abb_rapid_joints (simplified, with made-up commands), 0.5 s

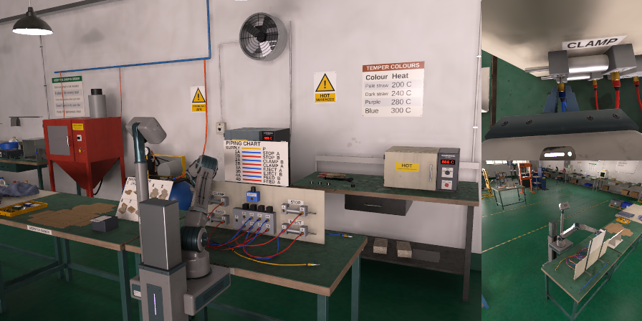R joints -11 36 37 82 -50 54 65, 628 327 1005, 47 -1 -88, -1 -100 0, 14. Torso joints 455. Base. Camera -1317 -1061 1625, 85 50 -16, 50 -87 -3
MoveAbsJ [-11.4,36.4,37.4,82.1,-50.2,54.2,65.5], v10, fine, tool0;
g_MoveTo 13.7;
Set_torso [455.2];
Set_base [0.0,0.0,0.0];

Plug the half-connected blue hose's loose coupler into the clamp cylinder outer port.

MoveAbsJ [-11.6,35.9,37.0,82.7,-50.6,54.0,66.4], v10, fine, tool0;
g_MoveTo 23.5;
Set_base [0.2,0.0,-0.1];
